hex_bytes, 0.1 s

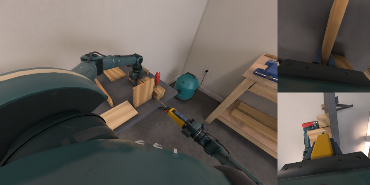R 214 498 301, -59 0 80, 0 100 0, 42. L -13 517 606, -1 100 1, 80 0 60, 15. Base. Head 43 46. Camera 545, 0 72 70, 100 0 0

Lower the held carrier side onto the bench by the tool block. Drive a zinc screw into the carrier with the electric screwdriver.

802802828800800800B58800800800800800800FFB800800800800800
